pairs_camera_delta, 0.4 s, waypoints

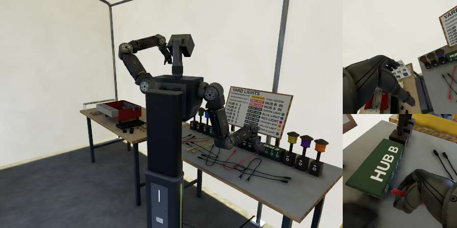R 619 269 1612, 16 69 71, 52 55 -65, 3, tips 13 26 91, 16 45 93, 6 38 53, -8 36 47, -18 35 43. L -27 -399 1806, 0 96 28, -48 25 -84, 81, tips 13 10 103, 18 -89 104, 3 -90 105, -11 -90 102, -24 -88 86. Base. Camera 1570, 0 -96 -28

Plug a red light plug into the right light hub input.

R: position x=+2 y=-1 z=+3 rotation rx=+0.3 ry=+0.2 rz=-0.6 grip=-3 thumb thumb_x=+1 thumb_y=+7 thumb_z=-3 index index_x=+2 index_y=-9 index_z=-5 middle middle_x=+0 middle_y=+0 middle_z=+0 ring ring_x=+0 ring_y=+0 ring_z=+0 little little_x=+0 little_y=+0 little_z=+0 | L: position x=+0 y=+0 z=+0 rotation rx=+0.1 ry=+0.0 rz=+0.0
